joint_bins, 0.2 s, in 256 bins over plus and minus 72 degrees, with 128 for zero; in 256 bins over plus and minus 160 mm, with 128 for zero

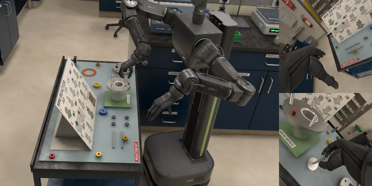R joints 109 21 -133 132 43 -71 129, 415 -71 89, 0 0 -100, 100 -7 0, 20, tips 13 23 105, 20 55 106, 5 56 105, -8 34 56, -18 33 51. L joints 131 101 -112 105 84 -73 6, 429 509 267, 0 0 -100, -100 0 0, 81, tips 13 10 103, 18 -89 104, 3 -90 105, -11 -90 102, -24 -88 86. Torso joints 715. Base. Camera 903 1522 1146, -28 -77 -57, -95 29 8

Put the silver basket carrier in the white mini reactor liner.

128 128 128 128 128 128 128 58 128 129 128 128 127 128 128 127 128 128 128 128 128 128 128 128 128 128 128 128 128 128 255 128 128 128 128 128 128 128 128 128 128 128 128 128 128 128 128 128 128 128
